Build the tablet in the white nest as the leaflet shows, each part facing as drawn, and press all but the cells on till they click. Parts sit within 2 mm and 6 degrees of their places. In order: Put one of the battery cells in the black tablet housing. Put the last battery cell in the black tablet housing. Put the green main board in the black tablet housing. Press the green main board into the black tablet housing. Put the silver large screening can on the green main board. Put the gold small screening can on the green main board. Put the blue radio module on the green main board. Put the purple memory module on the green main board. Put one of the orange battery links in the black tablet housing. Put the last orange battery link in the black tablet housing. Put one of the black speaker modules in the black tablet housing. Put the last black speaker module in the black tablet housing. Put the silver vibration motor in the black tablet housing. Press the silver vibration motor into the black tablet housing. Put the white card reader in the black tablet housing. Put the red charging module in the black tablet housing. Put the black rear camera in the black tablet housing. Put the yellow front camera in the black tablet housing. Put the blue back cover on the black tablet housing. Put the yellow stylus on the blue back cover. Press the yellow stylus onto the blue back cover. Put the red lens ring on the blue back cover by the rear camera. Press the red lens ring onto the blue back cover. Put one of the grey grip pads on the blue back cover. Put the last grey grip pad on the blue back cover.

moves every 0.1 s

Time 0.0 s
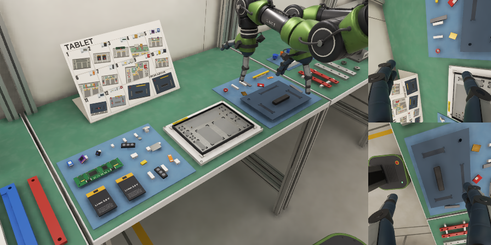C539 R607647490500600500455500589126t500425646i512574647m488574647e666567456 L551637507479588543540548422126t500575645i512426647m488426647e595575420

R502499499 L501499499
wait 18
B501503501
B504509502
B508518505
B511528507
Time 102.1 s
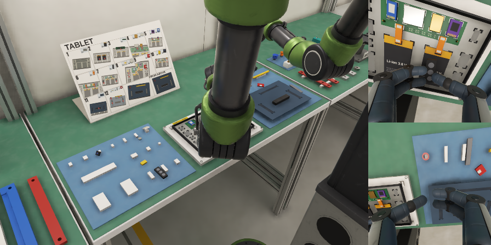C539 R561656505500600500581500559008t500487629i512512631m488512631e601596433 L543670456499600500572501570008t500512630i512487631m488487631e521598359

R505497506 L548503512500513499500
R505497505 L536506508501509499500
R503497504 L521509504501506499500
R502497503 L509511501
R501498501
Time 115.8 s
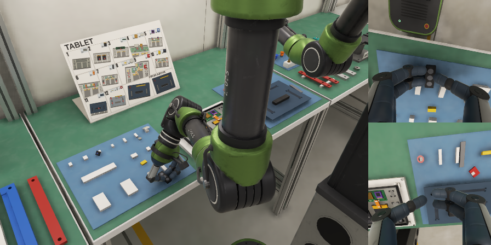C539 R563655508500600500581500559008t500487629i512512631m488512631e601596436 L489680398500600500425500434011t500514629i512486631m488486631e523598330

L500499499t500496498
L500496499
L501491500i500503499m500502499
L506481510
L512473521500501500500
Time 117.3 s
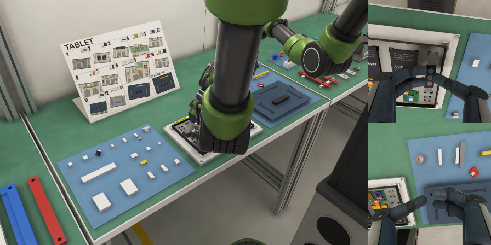C539 R563655509500600500581500559008t500487629i512512631m488512631e601596435 L516671435499600500420499440009t500513628i512487630m488487630e521598361

L510509492
L503511486
L500508486500500499500
L499504491
hold
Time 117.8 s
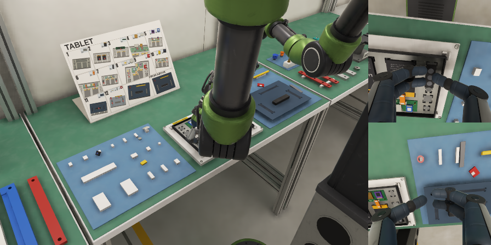C539 R563655508500600500581500559008t500487629i512512631m488512631e601596436 L518674431500600500420500440009t500513628i512487630m488487630e521598358

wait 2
L500500499
L500502498
L500504498500499500500
L500505498
L499506499
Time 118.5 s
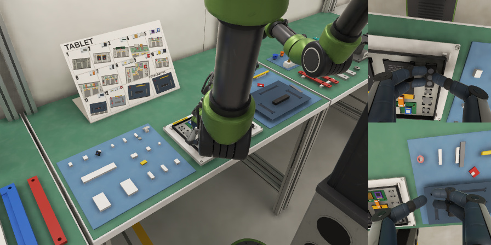C539 R563655508500600500581500559008t500487629i512512631m488512631e601596436 L518675431500600500420500440009t500513628i512487630m488487630e521598358

L500506499
L500505499
L500499499
hold
hold
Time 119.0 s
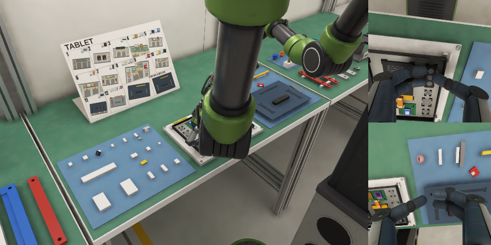C539 R563655508500600500581500559008t500487629i512512631m488512631e601596436 L518676431500600500420500440009t500513628i512487631m488487630e521598359

hold
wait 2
L500499499i500502499m500501500
L500498499t500499500i500501500
L500493499t500501500i500499500m500499500
L498487500501501500500t500502500i500498500m500498500
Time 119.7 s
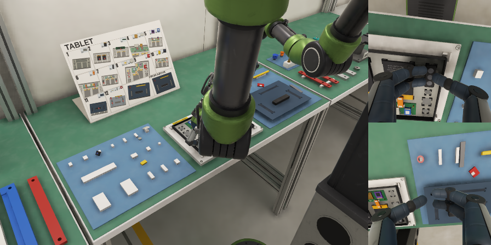C539 R563655508500600500581500559008t500487629i512512631m488512631e601596436 L518675431500600500420500440009t500513628i512487631m488487630e521598359

L490485504500504501500i500497500
L480487509500509501500t500504501i500496500m500496500
L466490508500515501500t500504501i500496500
L455492504500519501500t500504501
L447495502499522502500
